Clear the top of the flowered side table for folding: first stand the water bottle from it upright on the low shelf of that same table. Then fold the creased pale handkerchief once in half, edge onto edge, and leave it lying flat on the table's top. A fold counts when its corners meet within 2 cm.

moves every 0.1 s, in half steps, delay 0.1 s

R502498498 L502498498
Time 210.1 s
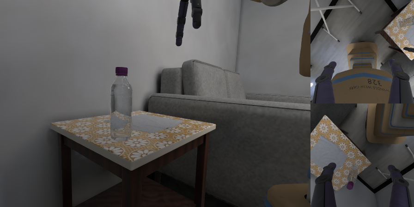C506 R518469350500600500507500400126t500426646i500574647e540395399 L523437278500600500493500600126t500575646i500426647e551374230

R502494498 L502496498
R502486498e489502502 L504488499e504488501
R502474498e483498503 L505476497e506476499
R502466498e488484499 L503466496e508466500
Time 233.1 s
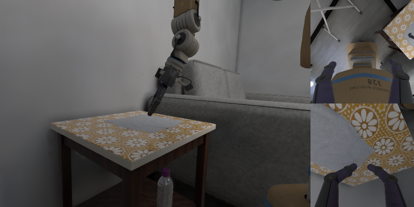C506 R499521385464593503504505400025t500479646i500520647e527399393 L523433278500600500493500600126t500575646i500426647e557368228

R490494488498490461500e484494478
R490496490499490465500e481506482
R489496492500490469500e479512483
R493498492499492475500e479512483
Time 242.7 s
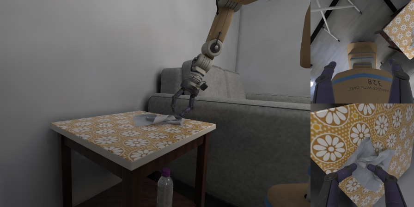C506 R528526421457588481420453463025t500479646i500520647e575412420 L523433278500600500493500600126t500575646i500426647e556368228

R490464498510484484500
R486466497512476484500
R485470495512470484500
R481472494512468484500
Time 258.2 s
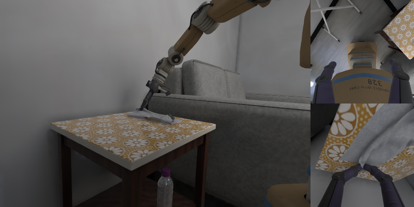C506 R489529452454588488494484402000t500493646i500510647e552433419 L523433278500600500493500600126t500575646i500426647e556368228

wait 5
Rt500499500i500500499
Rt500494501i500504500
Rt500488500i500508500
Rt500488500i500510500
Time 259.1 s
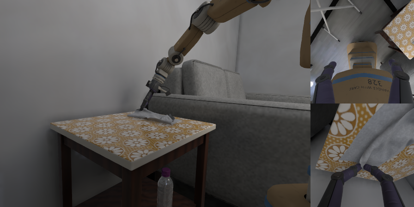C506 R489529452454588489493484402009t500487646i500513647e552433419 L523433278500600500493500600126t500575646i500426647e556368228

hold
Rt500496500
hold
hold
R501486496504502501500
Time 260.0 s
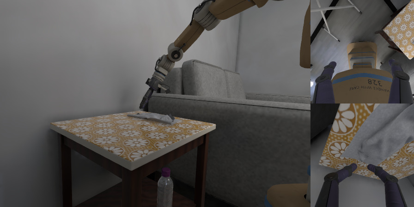C506 R488524451454589497489490401025t500479646i500520646e555424420 L523433278501600500493500600126t500575646i500426647e556368228

R507450475510528484500
R503456474506532481500
R495468483499530477500
R487480493494526472500
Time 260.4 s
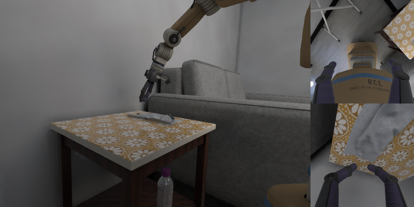C506 R489516447464593509470498404025t500479646i500520646e553415417 L523433278501600500493500600126t500575646i500426647e556368228

R481492504490524471500
R475500511488522471500
R477504514485518474500
R477504512486516479500
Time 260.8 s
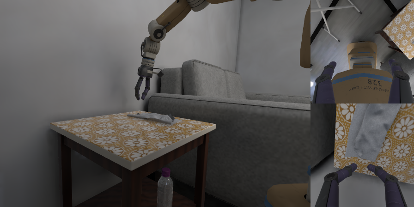C506 R486515448485598508453500412025t500479646i500520646e537416410 L523433278500600500493500600126t500575646i500426647e556368228

R484502509491512486500e447564469
R493500503496506489500
hold
R505496497
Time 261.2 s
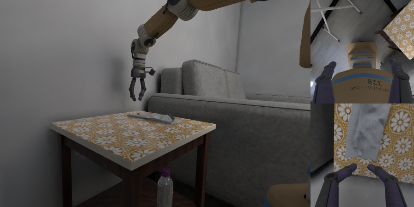C506 R482516450498600501446500416025t500479646i500520646e526428404 L523433278500600500493500600126t500575646i500426647e556368228

hold
hold
hold
hold
R505494497
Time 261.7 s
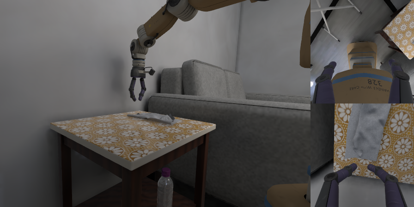C506 R482517450498600501446500416025t500479646i500520646e525428404 L523433278500600500493500600126t500575646i500426647e556368228

hold
R505494497
hold
hold
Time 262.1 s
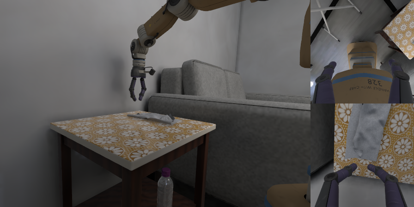C506 R483516450498600501446500416025t500479646i500520646e526428404 L523433278500600500493500600126t500575646i500426647e556368228

R509504494506490501500
R517512489512478502500
R521518486518470504500
R522520484519468506500
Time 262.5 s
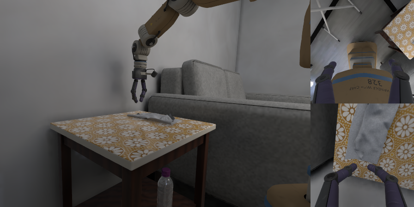C506 R485519449496600508457506410025t500479646i500520646e527421404 L523433278501600500493500600126t500575646i500426647e556368228

R524520485519466506500e499470494
R523522486520466504500
R523526488518468504500
R518530492515472505500
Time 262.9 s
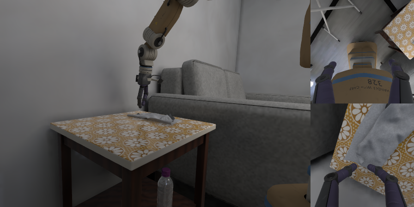C506 R489524447490598519477516404025t500479646i500520646e527416403 L523433278501600500493500600126t500575646i500426647e556368228

R513532499511482504500
R507530506
R501516515
R500502520500500500500
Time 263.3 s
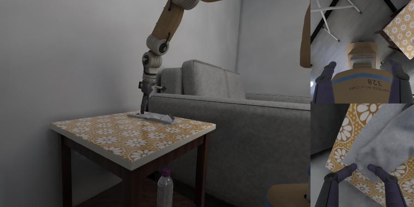C506 R490531447486596524487522403025t500479646i500520646e526419403 L523433278500600500493500600126t500575646i500426647e556368228

R497496524
R497496522
R499494524
R499494522
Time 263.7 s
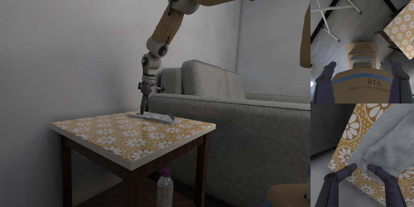C506 R490532452486596523487522403025t500479646i500520646e527423404 L523433278500600500493500600126t500575646i500426647e556368228

R501494513
hold
hold
R500496498
hold
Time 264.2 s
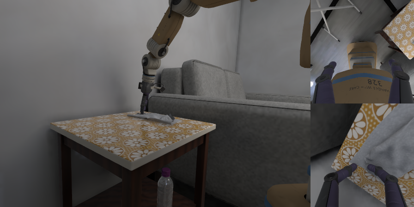C506 R490531455486596524487522403025t500479646i500520646e528424405 L523433278500600500493500600126t500575646i500426647e556368228

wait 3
R500496498
hold
R500496498
hold
hold
R502492502
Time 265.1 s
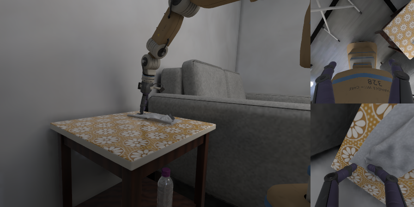C506 R489532455486596524487522403025t500479646i500520646e527425405 L523433278500600500493500600126t500575646i500426647e556368228

R500490508
R500488510
R502490511
R502490511
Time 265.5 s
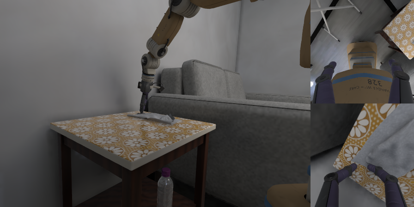C506 R489530457486596524487522403025t500479646i500520646e528425405 L523433278500600500493500600126t500575646i500426647e556368228

R500492510
hold
R502494500
R502494498
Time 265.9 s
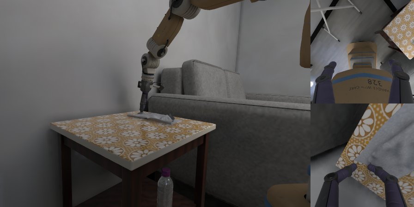C506 R489530459486596524487522403025t500479646i500520646e528426406 L523433278500600500493500600126t500575646i500426647e556368228

hold
R503494496
R502490488
R504484480
R505486475
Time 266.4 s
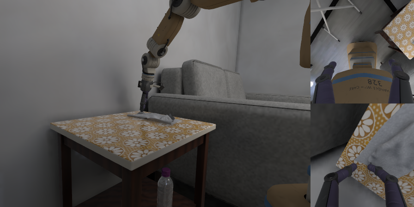C506 R489529458486596524487522403025t500479646i500520646e528425406 L523433278500600500493500600126t500575646i500426647e556368228

R508490473
R504494480
hold
hold
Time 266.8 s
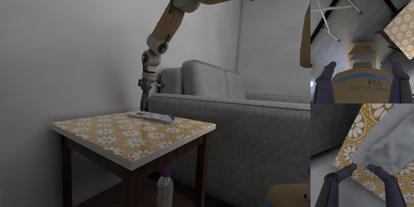C506 R489528453486596524487522403025t500479646i500520646e528420404 L523433278501600500493500600126t500575646i500426647e556368228

hold
hold
R495502495
R488508489
R489512492
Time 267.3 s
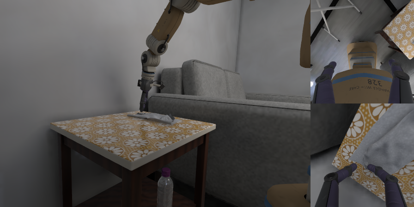C506 R488529453486596524487522403025t500479646i500520646e527421404 L523433278500600500493500600126t500575646i500426647e556368228

R496512499
R499508506
R499500512500500500500
R501496516
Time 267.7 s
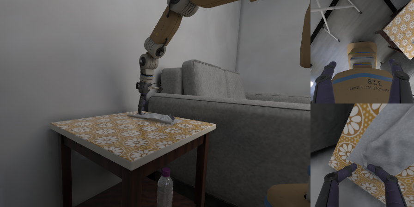C506 R487532453486596524487522403025t500479646i500520646e526425404 L523433278500600500493500600126t500575646i500426647e556368228

R501494516
R501494516
R501494515
R502494509
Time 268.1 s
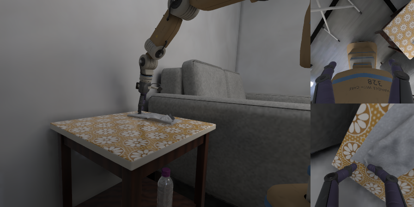C506 R487532457486596523487522403025t500479646i500520646e527428405 L523433278500600500493500600126t500575646i500426647e556368228

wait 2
R502496498
hold
R507496495
R511496494
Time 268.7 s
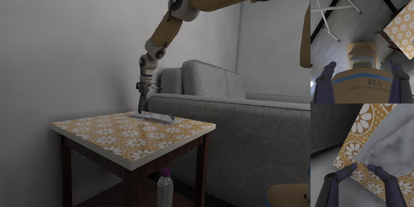C506 R487532458486596523487522403025t500479646i500520646e527429405 L523433278500600500493500600126t500575646i500426647e556368228

R514498493
R513498495
R509496496
hold
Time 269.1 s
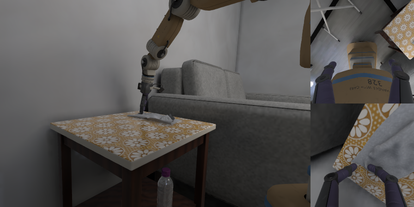C506 R489532457486596524487522403025t500479646i500520646e528427406 L523433278500600500493500600126t500575646i500426647e556368228

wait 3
R502498498
hold
R502500498
R500500498
